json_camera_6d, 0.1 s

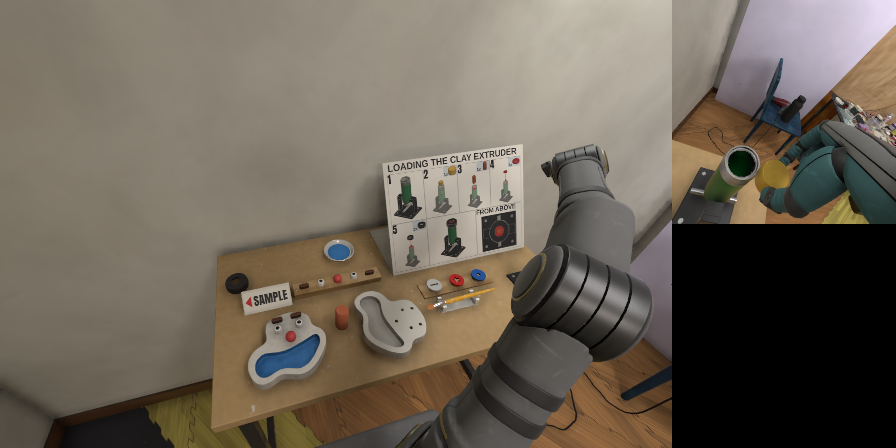R 508 26 640, 2 64 77, 99 7 -8, 16, tips 12 20 104, 12 58 105, 5 38 53. Base. Camera 638, 0 -76 -64
{"arm": {"position": [0.508, 0.026, 0.640], "rotation": [0.111, -0.762, 0.638, 0.994, 0.074, -0.084], "gripper": 0.016, "thumb": [0.012, 0.020, 0.104], "index": [0.012, 0.058, 0.105], "middle": [0.005, 0.038, 0.053]}, "base": [0.000, 0.000, 0.000]}

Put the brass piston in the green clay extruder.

{"arm": {"position": [0.521, 0.015, 0.670], "rotation": [0.111, -0.763, 0.637, 0.994, 0.074, -0.085], "gripper": 0.001, "thumb": [0.013, 0.036, 0.099], "index": [0.015, 0.041, 0.100], "middle": [0.005, 0.038, 0.053]}, "base": [0.000, 0.000, 0.000]}
